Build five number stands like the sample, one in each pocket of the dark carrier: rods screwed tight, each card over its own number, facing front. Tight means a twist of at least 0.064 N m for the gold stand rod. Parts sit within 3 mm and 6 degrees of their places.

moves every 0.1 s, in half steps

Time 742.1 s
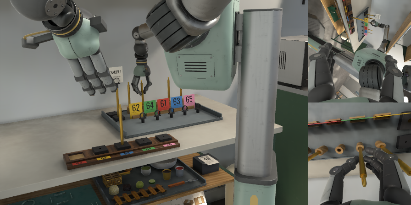C515 R481599674500600500409500458006t500492644i523522647m500516645r477522647e536502632 L471517413516547587491413549126t500576645i523426647m500426647r477426647e544463363

hold
R504494498
R504490498
R504486498
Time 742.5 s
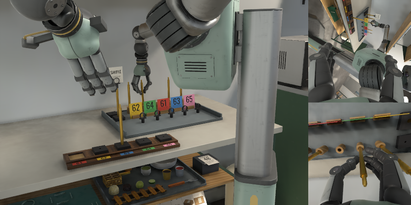C515 R481598674500600500409500458006t500492644i523522647m500516645r477522647e536502632 L471517413516547587491413549126t500576645i523426647m500426647r477426647e544463363

R505484498
R504480498
R502476499
R502478499
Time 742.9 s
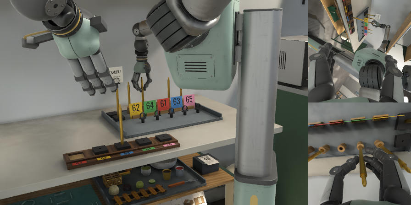C515 R481594674500600500409500458006t500492644i523522647m500516645r477522647e537501633 L471517413516547587491413549126t500576645i523426647m500426647r477426647e544463363

R502480499
R502476499
R503466497501500502500
R506458489501500508500
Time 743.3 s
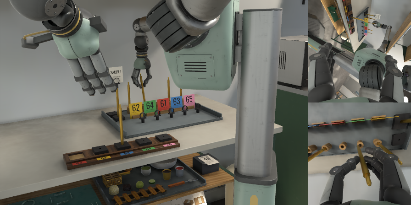C515 R481589674498600501409499458006t500493644i523522647m500517645r477522647e539499633 L471517413516547587491413549126t500576645i523426647m500426647r477426647e544463363

R513454481502498514500
R519454474501498522500
R520458471502500525500
R518464472502500523500
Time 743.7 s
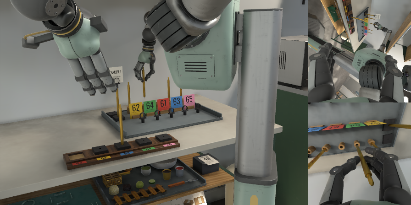C515 R484580668483598503411485458006t500493644i523522647m500517645r477522647e558500633 L471517413516547587491413549126t500576645i523426647m500426647r477426647e544463363

R514472476499500518500
R508480483499500512500
R503486488499500507500
R501492493500500504500
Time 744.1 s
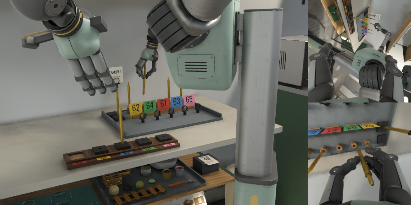C515 R486576665475597502412478458006t500493644i523522647m500517645r477522647e568503631 L471517413516547587491413549126t500576645i523426647m500426647r477426647e544463363

hold
hold
hold
B494507500
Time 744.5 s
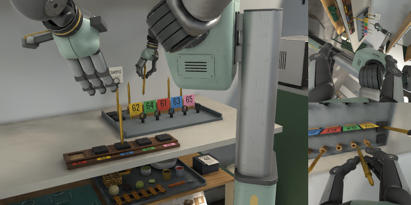C515 R486576665474597502412478458006t500493644i523522647m500517645r477522647e568503631 L471517413516547587491413549126t500576645i523426647m500426647r477426647e544463363

B484518500
B473530500
B467536500
B466538499
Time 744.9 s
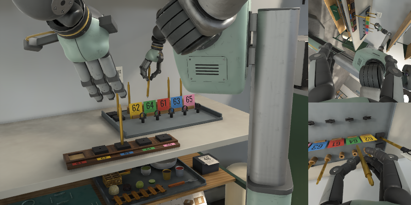C515 R493575649474597502412478458006t500493644i523522647m500517645r477522647e575503617 L478517397516547587491413549126t500576645i523426647m500426647r477426647e550462350

B470534499
B479524500
B491510500
hold
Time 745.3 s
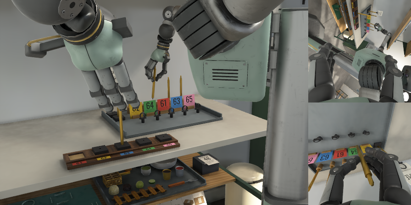C515 R498575637474597503412478458006t500493644i523522647m500517645r477522647e580503604 L483517385516546587491413548126t500576645i523426647m500426647r477426647e556463336

hold
hold
hold
hold
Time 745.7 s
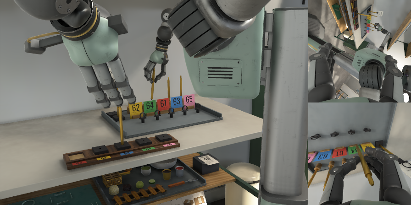C515 R497576640475597502412478458006t500493644i523522647m500517645r477522647e580503605 L482517388517547587492413549126t500576645i523426647m500426647r477426647e555463337

hold
hold
hold
hold
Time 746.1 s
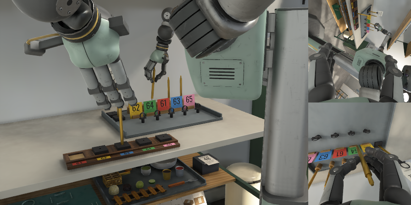C515 R498576639474597502412478458006t500493644i523522647m500517645r477522647e580503605 L482517387517547587491413549126t500576645i523426647m500426647r477426647e555463337

R500500496502492499500
R499500487504484500500
R496500476510470498500
R492502466514454496500
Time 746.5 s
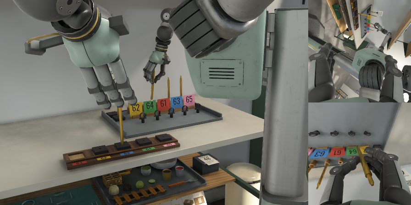C515 R497577636475597503420481443006t500493644i523522647m500517645r477522647e580503605 L482517387517547587491413549126t500576645i523426647m500426647r477426647e555463337

R487506455517436495500
R484510448521420493500
R483512442523410492500
R482512440523406492500
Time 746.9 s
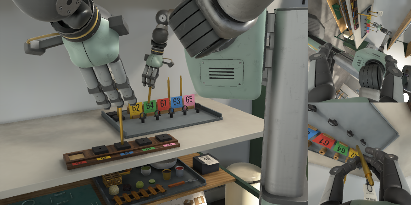C515 R493579625479598504468497405006t500493644i523522647m500517645r477522647e578503605 L482517387517547587491413549126t500576645i523426647m500426647r477426647e555463337

R484512439520406491500
R484510439520406491500
R483512437520404491500
R482512440517406490500
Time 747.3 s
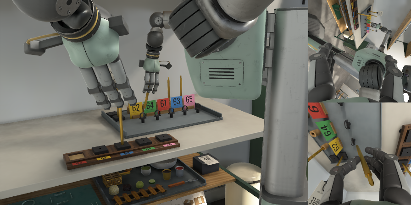C515 R489582612482598505538512408006t500493644i523522647m500517645r477522647e574502606 L482517387517547587491413549126t500576645i523426647m500426647r477426647e555463337

R482512438517404490500e463488505 Le498500501
R485510437517404490500
R491504434517404490500
R498504431517404490500
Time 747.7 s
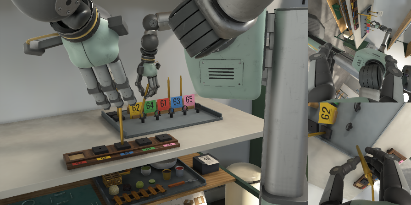C515 R486584599486599507590516459006t500494644i523522647m500517646r477522647e566500607 L482517387517547587491413549126t500576645i523426647m500426647r477426647e555463337

R500502430516404491500
R502504431515404489500e462488499
R502502431514404487500
R501500432514406487500
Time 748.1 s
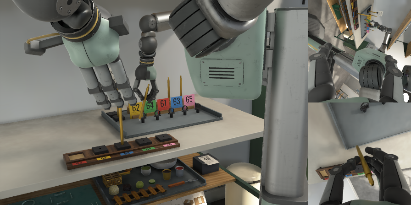C515 R486585584489599509595508530006t500494643i523522647m500517646r477522647e558498607 L482517387517547587491413549126t500576645i523426647m500426647r477426647e555463337

R502502431514404487500e447478495
R502502431512404488500
R503502429512404488500e435472487
R505504426513402485500e421460480 Le500504500
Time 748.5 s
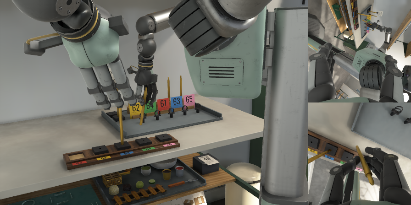C515 R486586568491599512551494586006t500494643i523522647m500517646r477522647e546493606 L482517387517547587491413549126t500576645i523426647m500426647r477426647e555462337

R502502429512404484500
R504502430511406484500e422474471
R504500435509412485500
R506504440509418485500
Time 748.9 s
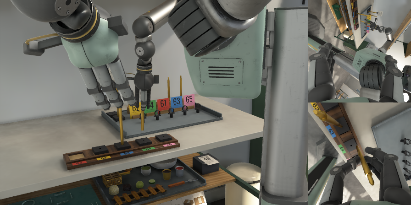C515 R486587554493599515483484597006t500494643i523522647m500517646r477522647e528487600 L482517387517547587491413549126t500576645i523426647m500426647r477426647e555462337

R505512456506440489500
R501518478502468495500
R501516493
R504510498
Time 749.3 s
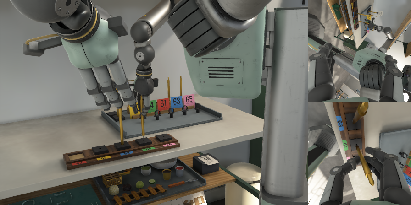C515 R486590549494599516462483591006t500494643i523522647m500517646r477522647e520488596 L482517387517547587491413549126t500576645i523426647m500426647r477426647e555462337

R503504501500500500500
R503502501
hold
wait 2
R503500501
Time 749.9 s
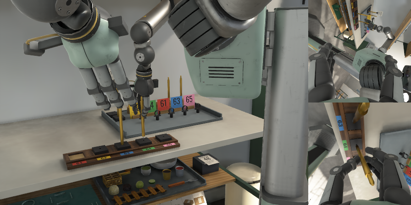C515 R486591549494599516462483591006t500494643i523522647m500517646r477522647e519488596 L482517387517547587491413549126t500576645i523426647m500426647r477426647e555462337

R503502501
R503504501
R501504502
R500504500
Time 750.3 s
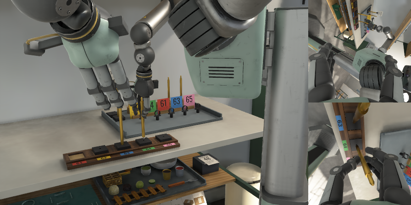C515 R486592549494599516462483591006t500494643i523522647m500517646r477522647e519489596 L482517387517547587491413549126t500576645i523426647m500426647r477426647e555462337

R500504500
hold
R503502501
R503502501
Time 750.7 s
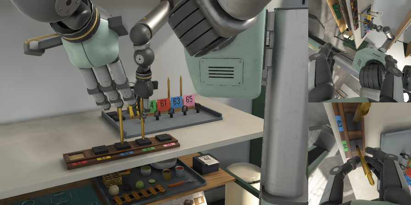C515 R486593549494599516462483591006t500494643i523522647m500517646r477522647e519489596 L482517387517547587491413549126t500576645i523426647m500426647r477426647e555462337

R503502501
R503502501
R503504501
R503504501
